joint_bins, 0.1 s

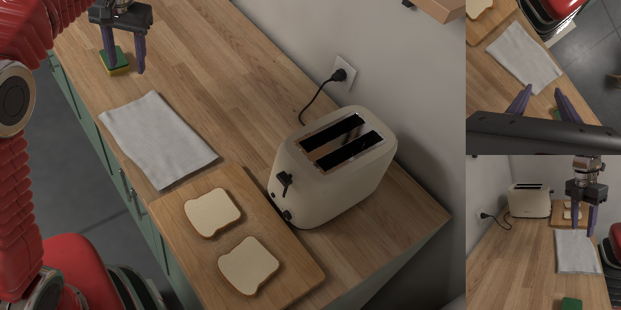R joints -42 16 82 2 83 -2, 418 377 189, -4 2 -100, -70 72 4, 60. Camera 180 -397 891, 36 48 -80, 84 -54 5

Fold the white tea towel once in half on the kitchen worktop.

128 126 127 125 129 133 119
